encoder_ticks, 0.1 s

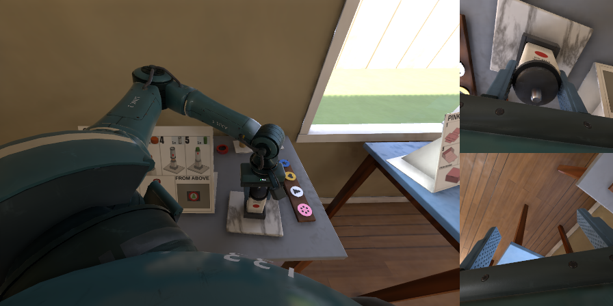R joints -25 138 34 112 -50 75 -139, 394 -248 314, 0 0 -100, 0 100 0, 110. L joints 95 52 -108 127 -96 77 -62, 350 184 113, 1 0 -100, -68 73 0, 55. Torso joints 383. Base. Head 43 42. Camera 88 56 538, 55 51 -67, 68 -73 0
1762,3614,2439,3323,1476,2903,472,110,3132,2640,817,3489,956,2920,1340,55,383,0,0,2048,2536,2527

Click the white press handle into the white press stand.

1765,3613,2440,3324,1477,2905,472,110,3110,2639,803,3486,927,2904,1331,49,382,0,0,2048,2535,2527
